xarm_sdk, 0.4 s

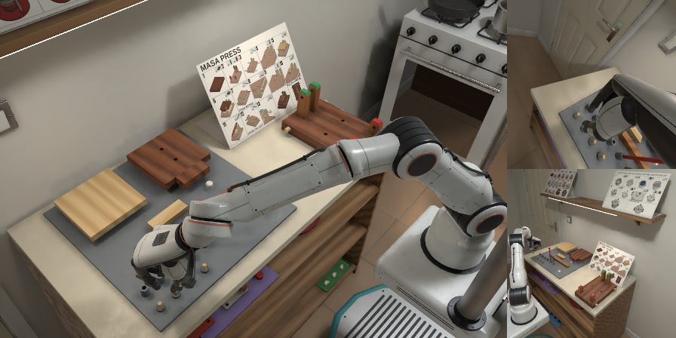R 469 657 110, -3 -3 -100, 85 53 -4, 10, tips 21 44 176, 22 89 178, 9 62 106, -14 57 94, -30 56 85. Base. Camera -80 916 1070, 50 -50 -71, -70 -71 1
arm.set_servo_cartesian([469.4, 656.8, 110.4, -177.9, 0.6, 121.9])
arm.set_gripper_position(63)
arm.move_thumb(20.9, 43.6, 176.5)
arm.move_index(22.0, 88.6, 177.7)
arm.move_middle(9.2, 61.5, 105.5)
arm.move_ring(-13.9, 56.8, 93.6)
arm.move_little(-30.3, 55.8, 84.7)
base.move(0.0, 0.0, 0.0)

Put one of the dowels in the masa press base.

arm.set_servo_cartesian([483.5, 680.0, 72.4, -179.9, 0.1, 122.3])
arm.set_gripper_position(65)
arm.move_thumb(21.1, 44.2, 176.8)
arm.move_index(22.3, 89.5, 178.0)
arm.move_middle(8.8, 61.6, 104.8)
arm.move_ring(-13.9, 56.7, 93.6)
arm.move_little(-30.1, 55.8, 84.8)
